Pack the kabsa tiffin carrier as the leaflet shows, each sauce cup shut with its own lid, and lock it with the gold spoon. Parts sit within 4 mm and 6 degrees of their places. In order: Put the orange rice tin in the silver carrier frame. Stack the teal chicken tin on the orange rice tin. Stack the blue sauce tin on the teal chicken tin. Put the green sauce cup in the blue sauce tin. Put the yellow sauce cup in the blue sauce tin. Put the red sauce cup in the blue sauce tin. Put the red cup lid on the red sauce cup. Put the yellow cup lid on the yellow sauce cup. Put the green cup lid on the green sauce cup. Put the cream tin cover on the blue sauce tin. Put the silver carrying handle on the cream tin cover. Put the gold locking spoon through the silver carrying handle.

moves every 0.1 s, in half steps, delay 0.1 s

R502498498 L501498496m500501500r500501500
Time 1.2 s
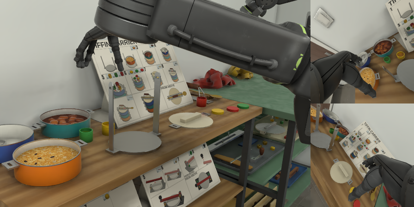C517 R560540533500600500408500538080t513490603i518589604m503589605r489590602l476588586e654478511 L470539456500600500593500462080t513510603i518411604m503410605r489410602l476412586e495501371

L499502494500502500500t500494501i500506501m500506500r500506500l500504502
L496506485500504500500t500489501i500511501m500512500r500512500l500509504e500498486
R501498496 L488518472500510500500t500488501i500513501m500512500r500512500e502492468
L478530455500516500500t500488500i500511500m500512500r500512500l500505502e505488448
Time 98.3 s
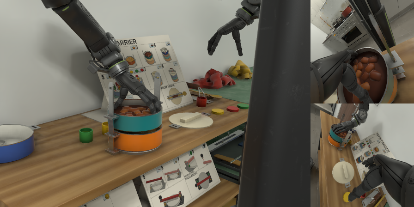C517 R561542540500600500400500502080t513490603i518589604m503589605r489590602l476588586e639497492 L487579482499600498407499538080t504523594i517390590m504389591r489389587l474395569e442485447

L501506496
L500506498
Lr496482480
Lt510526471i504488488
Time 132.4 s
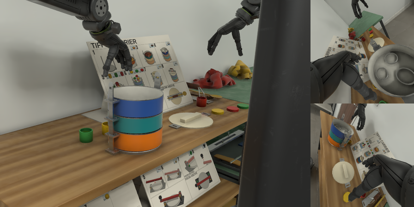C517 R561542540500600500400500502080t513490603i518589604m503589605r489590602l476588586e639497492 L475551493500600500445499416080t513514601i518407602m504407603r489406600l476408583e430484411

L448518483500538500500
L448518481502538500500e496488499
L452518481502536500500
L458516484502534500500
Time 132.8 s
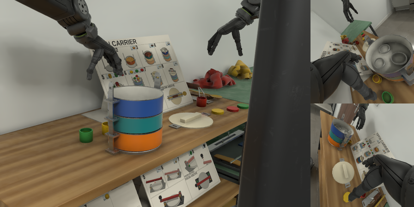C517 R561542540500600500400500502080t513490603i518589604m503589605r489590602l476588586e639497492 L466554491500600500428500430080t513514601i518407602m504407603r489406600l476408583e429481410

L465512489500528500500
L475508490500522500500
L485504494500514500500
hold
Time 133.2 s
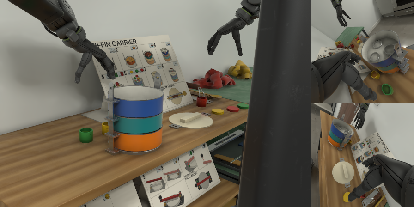C517 R561542540500600500400500502080t513490603i518589604m503589605r489590602l476588586e639497492 L460556489500600500419500442080t513514601i518407602m504407603r489406600l476408583e429481411

hold
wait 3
Lt500499501i501501501r500506502l501501501
Lt500498501i501503501m501501501r500526501l501515507
Lt500497502i502504502m501503502r501552483l505544502
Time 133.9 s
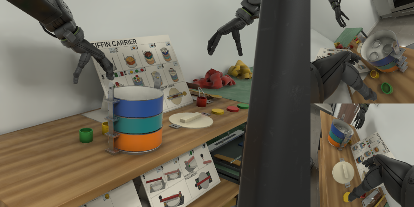C517 R561542540500600500400500502080t513490603i518589604m503589605r489590602l476588586e639497492 L459556489500600500417500444080t513514601i518407602m504407603r489407600l476408583e429482411

Lt500497502m502503502r502553463l506557479
Lr502531459l505541461
Lr501510474l502516467
Lm500501500r501501490l500501484
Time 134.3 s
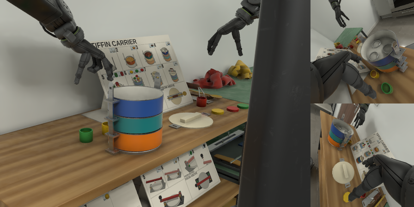C517 R561542540500600500400500502080t513490603i518589604m503589605r489590602l476588586e639497492 L459556489500600501417500444080t513511603i520410604m505410605r491465569l482467567e429482411

Ll500500498
L501500496t500490501i500505501m500505500r500500496l500500498
L501504496500502500500t500485501i500511501m500511500
L499510496500504500500t500492501i500512501m500512500
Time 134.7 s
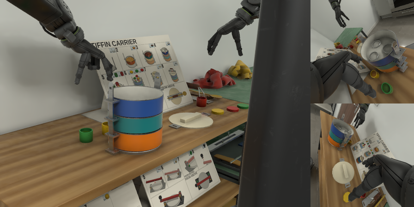C517 R561542540500600500400500502080t513490603i518589604m503589605r489590602l476588586e639497492 L459556489500600500417500444080t513510603i520411604m505411605r492466559l482468552e429482411

L496518497500508500500t500494500i500505500m500510500
L495528495500510500500i500504500
L493542495500514500500t500490500l501500499
L491550495500516500500t500498500i500501500
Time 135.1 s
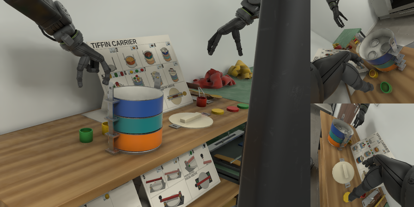C517 R561542540500600500400500502080t513490603i518589604m503589605r489590602l476588586e639497492 L458559488500600500415500447061t513498604i520423605m505424605r491466556l482468550e429483412

L488556496500518502500i500501500
L486556496500520502500t500503500
L485558494500520502500
L487558494500518500500
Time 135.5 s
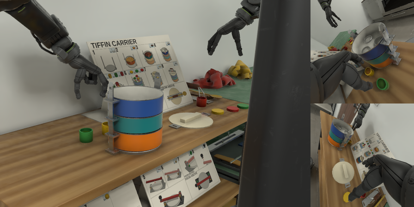C517 R561542540500600500400500502080t513490603i518589604m503589605r489590602l476588586e639497492 L456568488500600500410500456058t513495604i520425605m505425605r491466555l482468550e432489415

L489558492500518500500
L493558493500514500500
L497558495500510502500
L498558498
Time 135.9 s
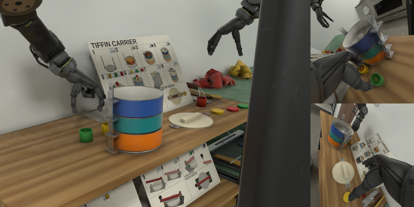C517 R561542540500600500400500502080t513490603i518589604m503589605r489590602l476588586e639497492 L454578487501600500406501466058t513496605i520425605m505425605r491466555l482468550e436495419

L500558498
L499556496e527528526
L501548496
L500536498
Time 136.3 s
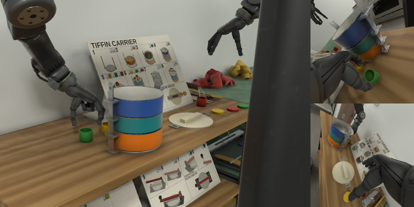C517 R561542540500600500400500502080t513490603i518589604m503589605r489590602l476588586e639497492 L453587487500600500405500468058t513496605i520425605m505425605r491466555l482468550e440501423

L500524498
L500514498
hold
L500502498
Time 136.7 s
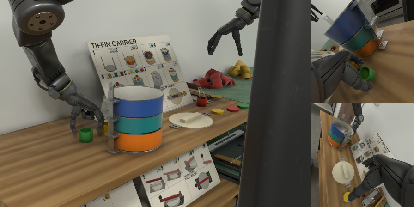C517 R561542540500600500400500502080t513490603i518589604m503589605r489590602l476588586e639497492 L453594487500600500405500468058t513496605i520425605m505425605r491466555l482468550e443504426

hold
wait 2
Lt500495500i500504500m500505500
L500498500
Li500504500m500505500
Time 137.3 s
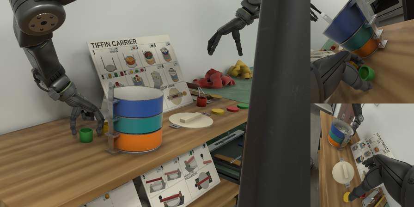C517 R561542540500600500400500502080t513490603i518589604m503589605r489590602l476588586e639497492 L453594487500600500405500468056t513495605i520426605m505426605r491466555l482468550e443504426

Lt500496500i500504500m500505500
Lt500496500i500504500m500505500
Lt500496500i500505500m500505500
Lt500496500i500505500m500505500
